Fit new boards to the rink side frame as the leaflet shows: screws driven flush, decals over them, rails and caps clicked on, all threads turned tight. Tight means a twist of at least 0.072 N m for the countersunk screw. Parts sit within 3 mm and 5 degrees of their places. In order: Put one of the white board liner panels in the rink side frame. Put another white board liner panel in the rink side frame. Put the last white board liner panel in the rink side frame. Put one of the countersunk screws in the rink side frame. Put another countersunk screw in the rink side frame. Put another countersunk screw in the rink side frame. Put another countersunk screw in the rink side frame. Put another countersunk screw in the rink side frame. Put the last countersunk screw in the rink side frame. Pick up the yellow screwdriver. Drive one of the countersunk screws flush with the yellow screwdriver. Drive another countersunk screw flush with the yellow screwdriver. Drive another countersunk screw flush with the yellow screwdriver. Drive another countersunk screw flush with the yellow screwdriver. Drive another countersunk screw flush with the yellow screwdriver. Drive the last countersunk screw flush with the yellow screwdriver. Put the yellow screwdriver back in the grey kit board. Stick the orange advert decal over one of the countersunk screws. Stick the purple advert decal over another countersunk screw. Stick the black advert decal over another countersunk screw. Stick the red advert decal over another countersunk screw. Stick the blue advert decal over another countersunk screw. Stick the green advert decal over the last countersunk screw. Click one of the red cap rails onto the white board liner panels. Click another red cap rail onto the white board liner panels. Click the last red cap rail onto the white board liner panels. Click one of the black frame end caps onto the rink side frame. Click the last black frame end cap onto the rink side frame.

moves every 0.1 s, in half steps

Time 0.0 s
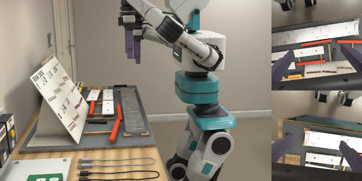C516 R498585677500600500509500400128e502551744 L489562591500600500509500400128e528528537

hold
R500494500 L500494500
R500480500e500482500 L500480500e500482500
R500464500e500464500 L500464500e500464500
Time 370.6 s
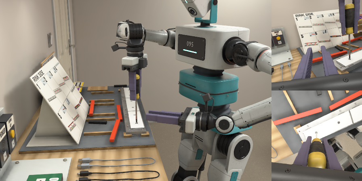C516 R496599548500600500540500592029e485538622 L507602511406500534534500594024e636567479

R498500496500408500500
R498500496500404500500
R501500496500404500500
R501500496500404500500
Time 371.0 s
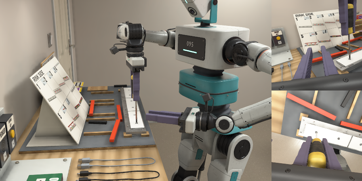C516 R496599547500600500470500595029e485539621 L507602511406500534534500594024e636567479

R502500497500404500500
R502500497500404500500
R502498497500404500500
R502498497500404500500
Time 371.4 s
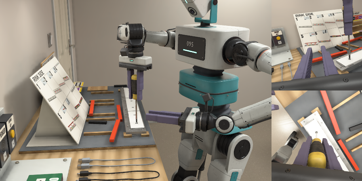C516 R496599547500600500414500551029e485541620 L507602511406500534534500594024e636567479

R504500498500404500500
R504500501500404500500
R504500501500404500500
R503500500500404500500
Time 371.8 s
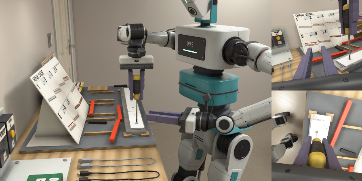C516 R497599547500600500400500491029e485542620 L507602511406500534534500594024e636567479

R503500500500404500500
R504500501500404500500
R503500502500404500500
R502500504500404500500
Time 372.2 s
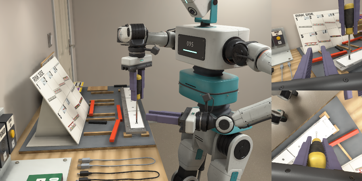C516 R498599547500600500432499427029e485543620 L507602511406500534534500594024e636567479

R502500504501404498500
R502500504501404498500
R502498504500404500500
R499498504499404502500
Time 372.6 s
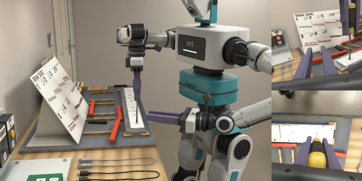C516 R498599548500600500506500400029e484544621 L507602511406500534534500594024e636567479

R499500504500404500500
R499500504502404501500
R499500502502404501500
R499500502500410500500
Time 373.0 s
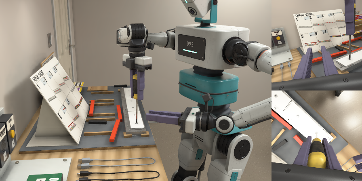C516 R498599548500600500571500429029e484545621 L507602511406500534534500594024e636567479

R499506502500444500500
R499510502500486500500
R501508498500538500500
R502506497500578500500
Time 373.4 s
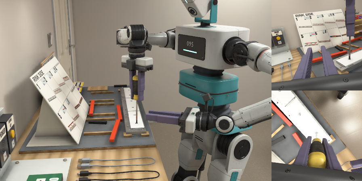C516 R498600548500600500568500426029e484545621 L507602511406500534534500594024e636567479

R502506497500596500500
R502506497500600500500
R501506496500600500500
R500506497501600498500
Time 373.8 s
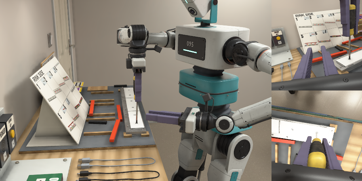C516 R498600547499600500501500400029e485544620 L507602511406500534534500594024e636567479

R498506496498600499500
R498506496500600500500
R498506496500600500500
R497506498500600500500
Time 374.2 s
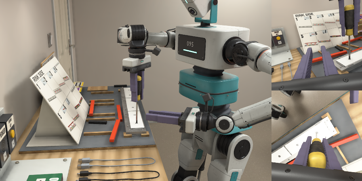C516 R498600547500600500441500419029e485544620 L507602511406500534534500594024e636567479

R496506499498600499500
R496506499500602500500
R496506499500602500500
R496506499500600500500
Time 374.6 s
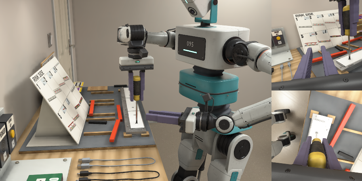C516 R497600546500600500402500481029e485543620 L507602511406500534534500594024e636567479

R494506501500600500500
R496506502500600500500
R496506502500600500500
R496506502500600500500
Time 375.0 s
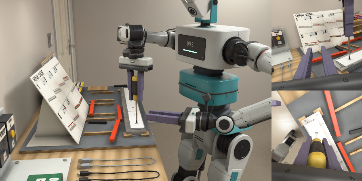C516 R496600547500600500420500559029e485542621 L507602511406500534534500594024e636567479

R496506502500600500500
R498506503500602500500
R498506503500602500500
R499506504500600500500
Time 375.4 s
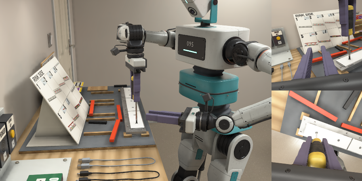C516 R496600547500600500481500598029e485540621 L507602511406500534534500594024e636567479

R499506504500600500500
R499506504501600498500
R500506503501600498500
R502506504500594500500
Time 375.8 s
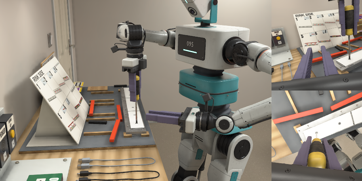C516 R496600548500600500552500586029e485539622 L507602511406500534534500594024e636567479

R502506504500560500500
hold
hold
hold
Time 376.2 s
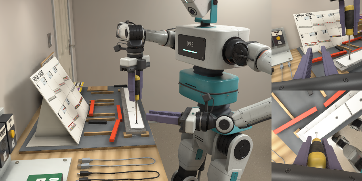C516 R496600548500600499565501576029e484538623 L507602511406500534534500594024e636567479

R500498500503490500500
R500492500503474500500
R498492499500446500500
R500496497500420500500
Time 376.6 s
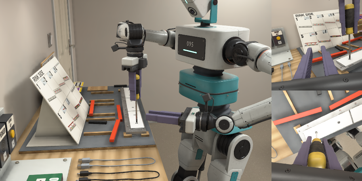C516 R496599548500600500547500588029e485538622 L507602511406500534534500594024e636567479

R498500496500406500500
R499500494500404500500
R501500496500404500500
R501498496500404500500
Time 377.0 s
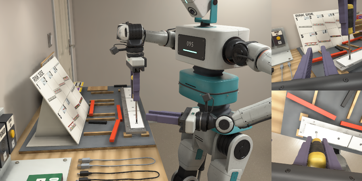C516 R496599547500600501470500595029e485540621 L507602511406500534534500594024e636567479

R501498496500404500500
R501500498500404500500
R503500500500404500500
R504500498498404499500
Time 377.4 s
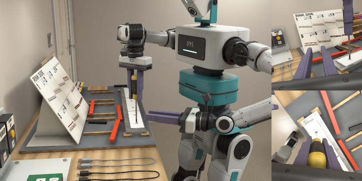C516 R496599547500600500414500551029e485541620 L507602511406500534534500594024e636567479

R504500498498404499500
R503500500500404500500
R503500500500404500500
R504500498500404500500
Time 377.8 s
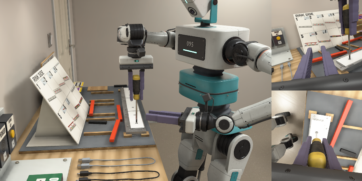C516 R497599547500600500402500482029e485542620 L507602511406500534534500594024e636567479

R504500501500404500500
R503500502500404500500
R503500502500404500500
R503500502500404500500
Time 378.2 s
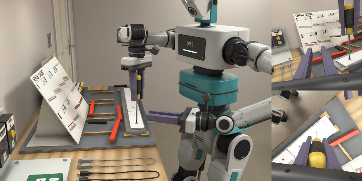C516 R498599547500600500439500421029e485543620 L507602511406500534534500594024e636567479

R502500504500404500500
R502498504500404500500
R500498503500404500500
R499500504500404500500
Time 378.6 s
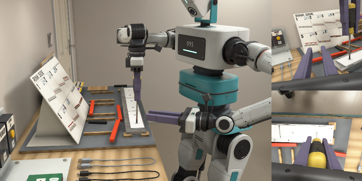C516 R498599548500600499507499400029e484544621 L507602511406500534534500594024e636567479

R499500504502404501500
R499500504502404501500
R499500502500404500500
R498500503500410500500
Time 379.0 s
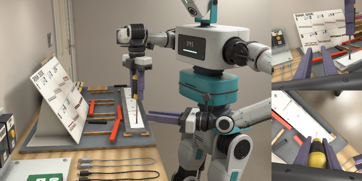C516 R498599548500600500571500429029e484545621 L507602511406500534534500594024e636567479

R499504502500444500500
R500510500500486500500
R501508498500538500500
R502506497500578500500
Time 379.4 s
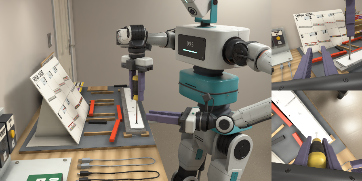C516 R498600548500600500568500426029e484546621 L507602511406500534534500594024e636567479

R502506497500596500500
R502506497500600500500
R501506496500600500500
R500506497501600498500
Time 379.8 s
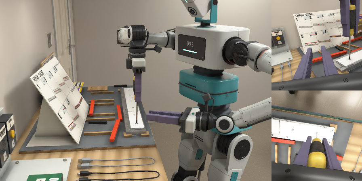C516 R498600548499600500510500401029e484545620 L507602511406500534534500594024e636567479

R498506496498600499500
R498506496500600500500
R498506496500600500500
R497506498500600500500
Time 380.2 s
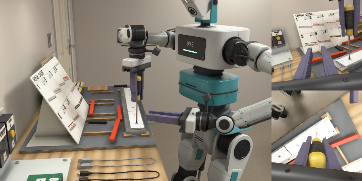C516 R498600547500600500433500425029e485544620 L507602511406500534534500594024e636567479

R496506499498600499500
R496506499500600500500
R496506499500600500500
R496506499500600500500
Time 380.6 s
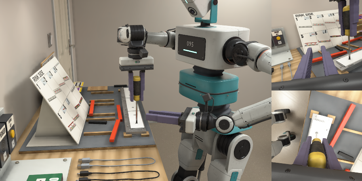C516 R497600546500600500401500490029e485543620 L507602511406500534534500594024e636567479

R494506501500600500500
R496506502500600500500
R496506502500600500500
R496506502500600500500
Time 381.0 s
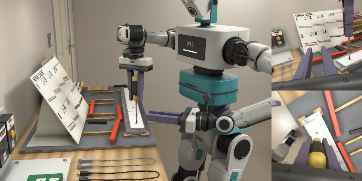C516 R496600547500600500420500559029e485542620 L507602511406500534534500594024e636567479

R496506502500600500500
R498506503500600500500
R498506503500600500500
R499506504500600500500
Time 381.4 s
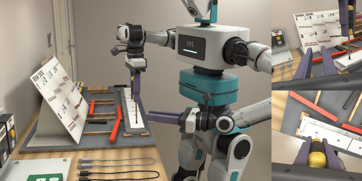C516 R496600547500600500481500598029e485541621 L507602511406500534534500594024e636567479

R499506504500600500500
R499506504500600500500
R501506506501600498500
R502506504501594498500
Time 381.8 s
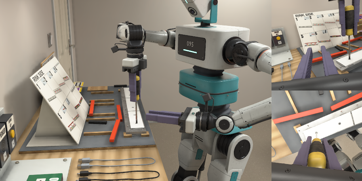C516 R496600548500600499552500586029e484539622 L507602511406500534534500594024e636567479

R500506503503560500500
hold
R500506500500504500500
hold
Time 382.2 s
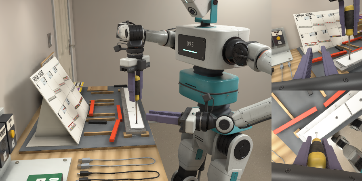C516 R496600548500600500566500576029e484539622 L507602511406500534534500594024e636567479

hold
R500498500501490498500
R500492500501474498500
R500492500500446500500
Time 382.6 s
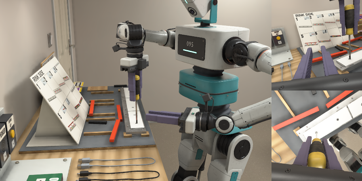C516 R496599548501600500554500584029e485539622 L507602511406500534534500594024e636567479

R498496499500418500500
R498500496500406500500
R499500494500404500500
R501498496499404502500
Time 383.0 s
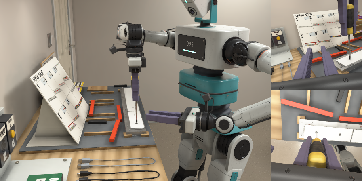C516 R496599548500600500487500599029e485540621 L507602511406500534534500594024e636567479

R501498496499404502500
R500500497500404500500
R502500497500404500500
R502500497500404500500
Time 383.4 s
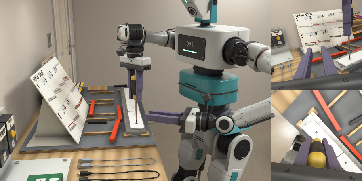C516 R496599547500600500425500566029e485541621 L507602511406500534534500594024e636567479

R504500498500404500500
R504500498500404500500
R503500500500404500500
R503500500500404500500
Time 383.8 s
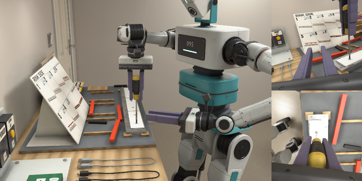C516 R497599547500600500400500499029e485542620 L507602511406500534534500594024e636567479

R504500501500404500500
R504500501500404500500
R503500502500404500500
R503500502500404500500
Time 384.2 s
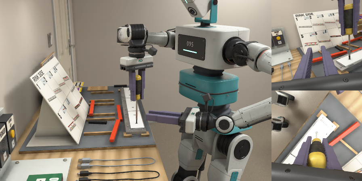C516 R497599547500600500426499433029e485543620 L507602511406500534534500594024e636567479

R503500502500404500500
R502498504500404500500
R500498503500404500500
R500500503502404501500
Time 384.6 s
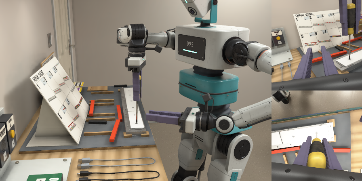C516 R498599547500600499480499402029e484544621 L507602511406500534534500594024e636567479

R499500504502404501500
R499500504500404500500
R499500504500404500500
R500500503500404500500
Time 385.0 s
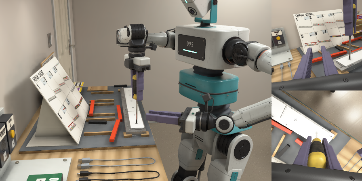C516 R498599548500600499557499418029e484545621 L507602511406500534534500594024e636567479

R499500502502410501500
R499504502502444501500
R500510500500486500500
R501508498500538500500
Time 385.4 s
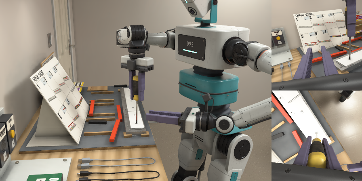C516 R497600548500600500578500438029e484546621 L507602511406500534534500594024e636567479

R501506498500578500500
R502506497500596500500
R502506497500600500500
R501506496500600500500
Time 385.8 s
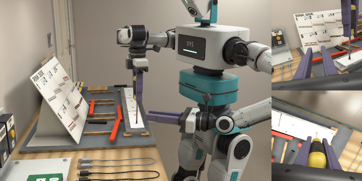C516 R498600548499600500519500402029e484545621 L507602511406500534534500594024e636567479

R500506497500600497500
R498506496498600499500
R498506496500600500500
R498506496500600500500
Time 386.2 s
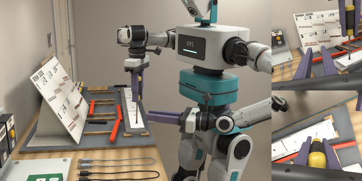C516 R498600547500600500448500414029e485544620 L507602511406500534534500594024e636567479

R497506498500600500500
R496506499498600499500e498506503
R496506499498600499500
R496506499500600500500
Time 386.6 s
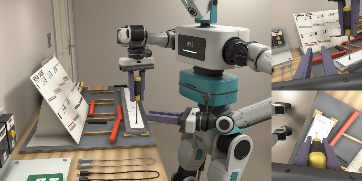C516 R497600547500600500404500472029e485544620 L507602511406500534534500594024e636567479

R496506499500600500500
R494506501500600500500
R494506501500600500500
R496506502500600500500
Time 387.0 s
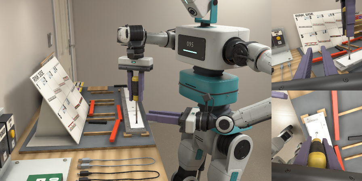C516 R496600547500600500410500544029e485543620 L507602511406500534534500594024e636567479

R496506502500600500500
R496506505500600500500
R496506505500600500500
R498506503500600500500
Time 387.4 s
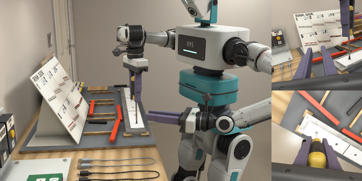C516 R496600547500600499463500593029e485542621 L507602511406500534534500594024e636567479

R499506504501600498500
R499506504501600498500
R501506506500600500500
R502506504502600501500
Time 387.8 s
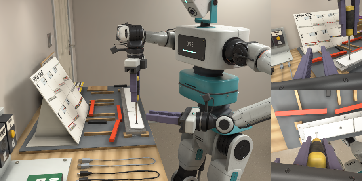C516 R496600548500600499527501596029e484541622 L507602511406500534534500594024e636567479

R502506504501594498500
R500506503501560498500
hold
hold
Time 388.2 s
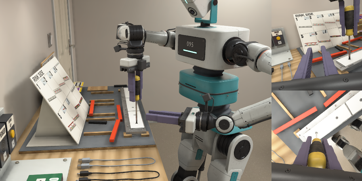C516 R496600548500600500565500576029e484540622 L507602511406500534534500594024e636567479

hold
R500498500501490498500
R500492500501474498500
R498492499500446500500
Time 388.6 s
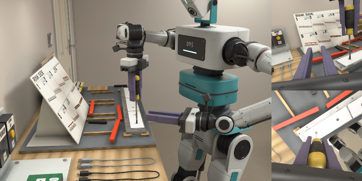C516 R496599548501600500554499584029e484540622 L507602511406500534534500594024e636567479

R498496499499420502500
R498500496500406500500
R499500494500404500500
R501500496500404500500
